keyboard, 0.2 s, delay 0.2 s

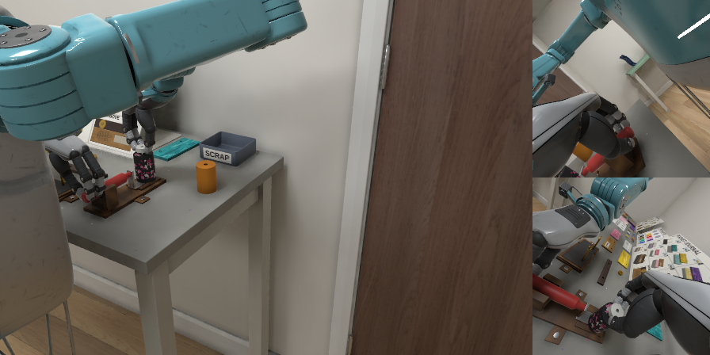R -256 385 914, 0 100 0, -74 0 67, 19, tips 15 30 124, 23 65 125, 7 63 125. L -333 427 781, 35 92 -19, -80 40 45, 18, tips 16 -31 124, 24 -63 125, 6 -64 125. Base. Camera 1277, 1 45 89, 100 -1 0

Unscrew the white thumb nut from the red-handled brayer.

R> d1 q20 x15 L> x15
